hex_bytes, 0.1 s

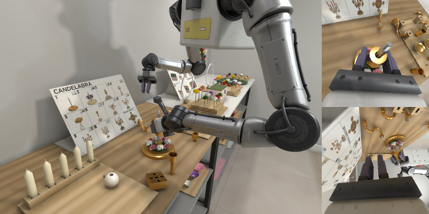R -76 272 1002, -10 82 -56, 98 0 -19, 15. L -2 360 735, -40 55 73, 87 -1 49, 41. Base. Camera 473, 1 34 94, 100 -2 0

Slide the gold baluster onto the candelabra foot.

800800800800800800D817EB80080F800800800A6E800800800
